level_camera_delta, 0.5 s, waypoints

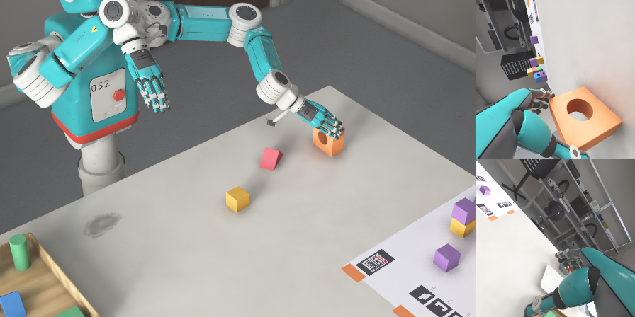R -140 793 1179, 10 99 -10, 50 -13 -85, 63, tips 10 -8 81, 14 69 82, 3 70 83, -8 70 80, -19 69 68. L 209 1080 1488, 56 72 42, -62 2 79, 63, tips 10 13 79, 14 -72 81, 2 -73 81, -9 -69 80, -19 -64 70. Camera 1143, 1 62 79, 100 -1 0

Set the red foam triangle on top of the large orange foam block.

R499500500500499500500 L460480490484484519500t500506497i500492495m500493496r501488494l499487491
